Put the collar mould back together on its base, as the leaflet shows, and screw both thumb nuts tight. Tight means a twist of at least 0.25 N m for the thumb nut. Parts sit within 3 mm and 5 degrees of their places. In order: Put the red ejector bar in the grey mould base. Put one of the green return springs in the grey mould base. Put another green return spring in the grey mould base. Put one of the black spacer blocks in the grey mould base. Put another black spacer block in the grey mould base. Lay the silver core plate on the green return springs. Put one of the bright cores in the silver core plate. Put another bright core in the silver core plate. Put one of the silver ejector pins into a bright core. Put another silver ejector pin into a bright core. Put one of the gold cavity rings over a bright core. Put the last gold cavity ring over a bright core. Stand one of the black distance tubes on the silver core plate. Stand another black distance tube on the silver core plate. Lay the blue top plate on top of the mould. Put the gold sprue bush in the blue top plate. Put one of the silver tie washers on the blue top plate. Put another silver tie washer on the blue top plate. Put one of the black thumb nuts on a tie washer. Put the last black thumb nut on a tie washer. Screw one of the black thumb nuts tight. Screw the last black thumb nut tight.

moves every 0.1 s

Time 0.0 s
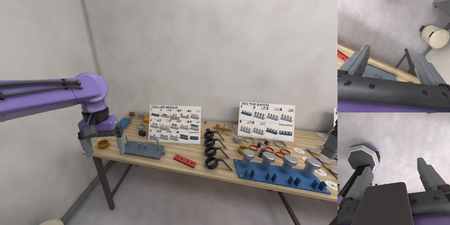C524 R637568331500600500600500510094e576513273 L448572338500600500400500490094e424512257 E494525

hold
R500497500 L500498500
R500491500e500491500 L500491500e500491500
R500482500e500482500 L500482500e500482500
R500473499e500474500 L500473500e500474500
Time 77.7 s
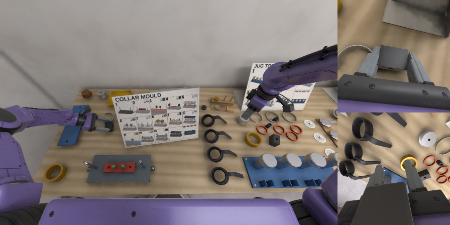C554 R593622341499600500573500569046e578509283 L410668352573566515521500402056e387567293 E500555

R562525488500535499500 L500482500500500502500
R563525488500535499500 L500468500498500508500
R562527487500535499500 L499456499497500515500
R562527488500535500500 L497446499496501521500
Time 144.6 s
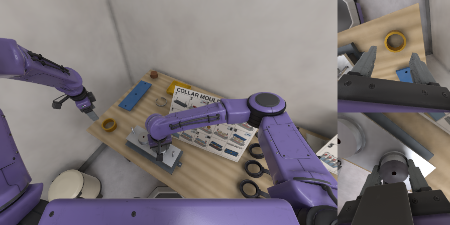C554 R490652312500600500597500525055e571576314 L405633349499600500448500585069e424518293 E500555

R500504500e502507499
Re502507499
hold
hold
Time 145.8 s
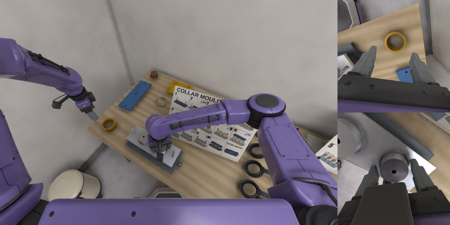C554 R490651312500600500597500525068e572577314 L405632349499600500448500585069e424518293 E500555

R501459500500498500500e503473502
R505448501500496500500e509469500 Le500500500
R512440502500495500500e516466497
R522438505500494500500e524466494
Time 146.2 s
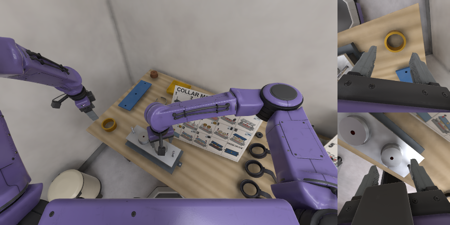C554 R492633312499600500596501529068e575567314 L405632349499600500448500585069e425517292 E500555

R532441507500494499500e533468490
R542447510499493499500
R550454512499493499500
R556461513499493500460e551485475
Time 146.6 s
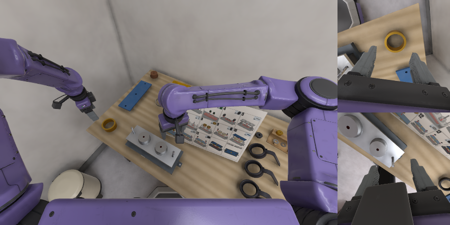C554 R506617316500600500593500537066e588558310 L405633349499600500448500585069e424518293 E500555

R560466513500493500460e554491470
R563472513500493499473e553497467
R565477513500493499500e550501464
R566481513500493499500e547503461
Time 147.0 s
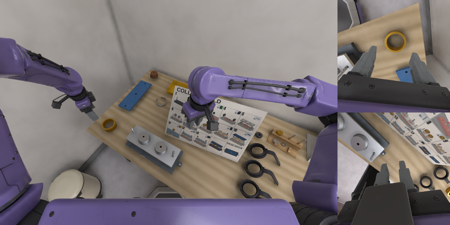C554 R526607320499600501590501544024e605556299 L405632349499600500448500585069e424518293 E500555

R567484513500493499500e545506458
R568487512500493499500e541507456
R569489511499493499500e537509455
R570491511499493499500e532509455
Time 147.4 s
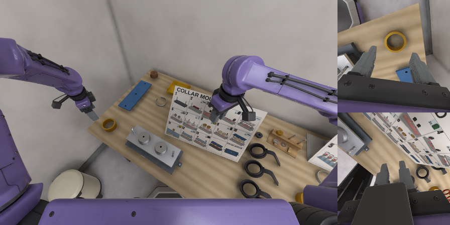C554 R545603324499600501587501550024e620558285 L405632349499600500448500585069e424518293 E500555

R570493510499493499500e528509455
R570495509500494499500e523510457
R569497508500494499500e520510458
R563498506500494499500e515509464
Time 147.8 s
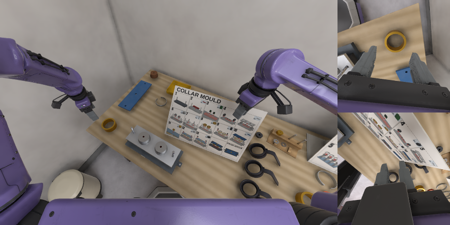C554 R571601328499600500582501557024e629561270 L405632349499600500448500585069e424518293 E500555

R555499504500495499500
R549499503500495499500
R547500503500496499500
R551501503500495499500
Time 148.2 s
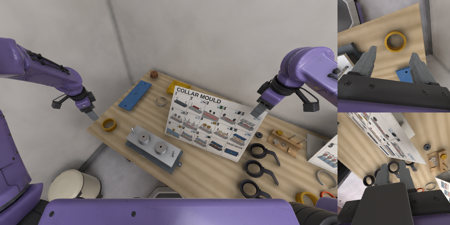C554 R585600329499600500579500561024e632563261 L405632349499600500448500585069e424518293 E500555

R558502502500494499500 L500500500
R565502501500494499500
R569503500500493499500
R570505499500494499500
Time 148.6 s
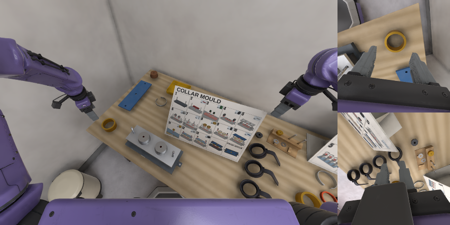C554 R608601329500600500574500567024e634565253 L405632349499600500448500585069e424518293 E500555

R570507498500493499500
R569509497500493499500
R568510496500493500500
R568513496500493500500
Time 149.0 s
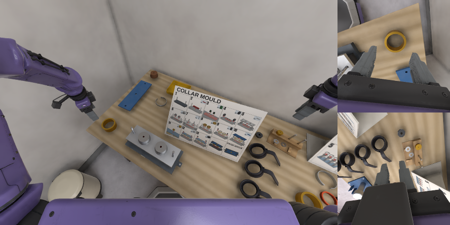C554 R631604329499600500568501573024e634567247 L405632349499600500448500585069e424518293 E500555

R568516495500494499500
R567520495500494499500
R565523494500494499500
R563528495501493499500
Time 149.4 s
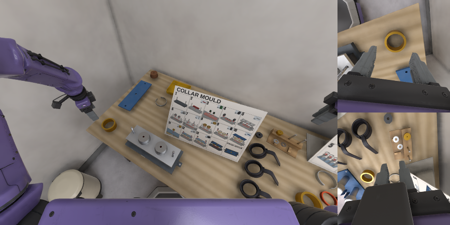C554 R653611327499600499563501578024e634567246 L405632349499600500448500585069e424518293 E500555

R560534494501493499500
R554542495501493499500
R548549495500493499500
R538553497500493498500
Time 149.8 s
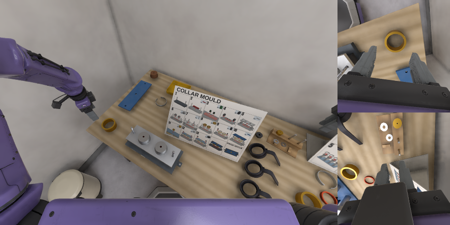C554 R671625325499600499556501583024e634568250 L405632349499600500448500585069e424518293 E500555

R528555497501494498500
R517551499501495498500
R509542499501496499500
R504529500
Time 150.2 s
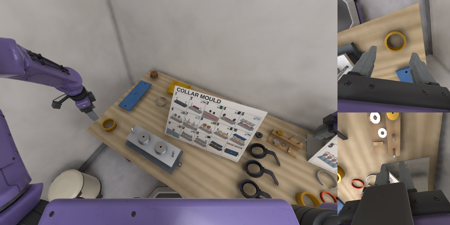C554 R677640325500600499552501586024e633569255 L405632349499600500448500585069e424518293 E500555

hold
R499506501
hold
hold
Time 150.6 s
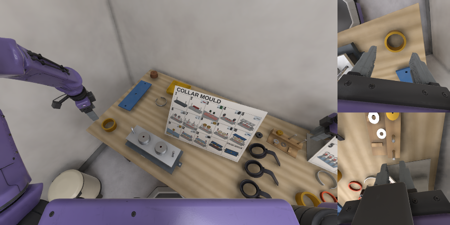C554 R677644325500600500551500586024e633569256 L405632349499600500448500585069e424518293 E500555

R500500500
R500501500
R500509500
R500519500
R500528501
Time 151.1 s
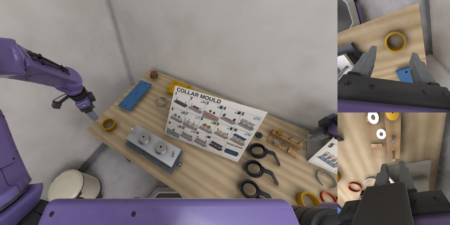C554 R677646325500600500551500586024e633570256 L405632349499600500448500585069e424518293 E500555

R500530501
R500525501
R500517500
R500509500
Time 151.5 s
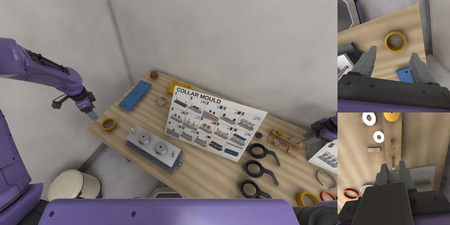C554 R677655325500600500551500586024e632571260 L405632349499600500448500585069e424518293 E500555

hold
hold
hold
R500499500500499500476
